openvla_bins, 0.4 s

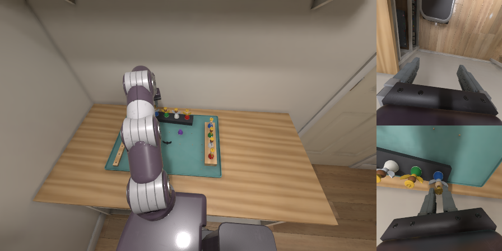R -210 -126 943, -6 44 90, -96 22 -18, 20. L -468 424 331, 0 61 79, -7 79 -61, 94. Base. Head -86 52. Camera 1596, 0 -61 -79

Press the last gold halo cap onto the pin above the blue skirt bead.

128 130 131 128 128 128 32 128 128 128 128 128 128 255 128 128 128 128 128
